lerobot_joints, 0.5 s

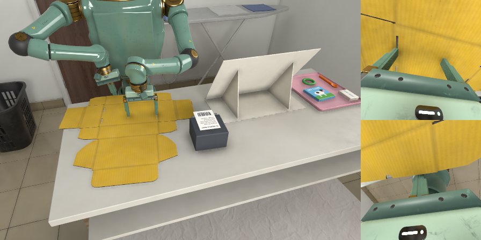R joints 89 33 -115 135 -155 80 -91, 323 -79 777, 13 20 -97, 1 -98 -20, 0. L joints 64 13 -60 86 98 -131 105, 515 59 797, 0 0 -100, 1 -100 0, 110. Torso joints 256. Base. Camera 1351 127 1400, -78 9 -62, 12 99 -1
{"right_j1.pos": 88.8, "right_j2.pos": 33.3, "right_j3.pos": -115.0, "right_j4.pos": 135.1, "right_j5.pos": -155.3, "right_j6.pos": 80.3, "right_j7.pos": -90.8, "right_grip.pos": 0, "left_j1.pos": 63.5, "left_j2.pos": 12.9, "left_j3.pos": -59.6, "left_j4.pos": 85.6, "left_j5.pos": 98.1, "left_j6.pos": -130.5, "left_j7.pos": 105.4, "left_grip.pos": 100, "t1.pos": 255.7, "forward.pos": 0.0, "left.pos": 0.0, "turn_left.pos": 0.0}

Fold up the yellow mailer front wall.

{"right_j1.pos": 88.8, "right_j2.pos": 33.7, "right_j3.pos": -114.9, "right_j4.pos": 134.8, "right_j5.pos": -155.3, "right_j6.pos": 79.6, "right_j7.pos": -91.1, "right_grip.pos": 0, "left_j1.pos": 62.8, "left_j2.pos": 12.6, "left_j3.pos": -59.1, "left_j4.pos": 85.4, "left_j5.pos": 96.9, "left_j6.pos": -130.4, "left_j7.pos": 104.8, "left_grip.pos": 100, "t1.pos": 255.3, "forward.pos": 0.0, "left.pos": 0.2, "turn_left.pos": 0.0}
